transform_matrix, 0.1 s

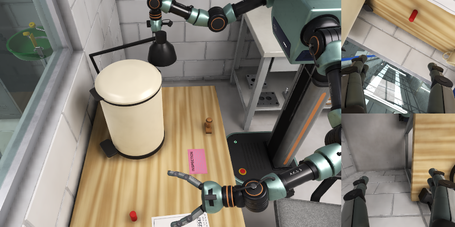R 657 -237 225, 0 0 -100, 0 100 0, 126, tips 0 -75 146, 12 74 147, -12 74 147. L 598 624 231, 95 -13 -28, -1 90 -44, 126, tips 0 75 145, 12 -74 147, -12 -74 147. Camera 605 971 985, 0 -68 -73, -100 3 -2
right matrix: -1.000 0.000 -0.002 0.657 0.000 1.000 -0.002 -0.237 0.002 -0.002 -1.000 0.225; gripper: 0.126; thumb: 0.000 -0.075 0.146; index: 0.012 0.074 0.147; middle: -0.012 0.074 0.147
left matrix: -0.307 -0.009 0.952 0.598 -0.419 0.899 -0.127 0.624 -0.855 -0.437 -0.280 0.231; gripper: 0.126; thumb: 0.000 0.075 0.145; index: 0.012 -0.074 0.147; middle: -0.012 -0.074 0.147

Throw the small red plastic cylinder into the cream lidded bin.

right matrix: -1.000 0.000 -0.001 0.657 0.000 1.000 -0.001 -0.237 0.001 -0.001 -1.000 0.206
left matrix: -0.308 -0.009 0.951 0.598 -0.418 0.899 -0.127 0.623 -0.855 -0.437 -0.280 0.212
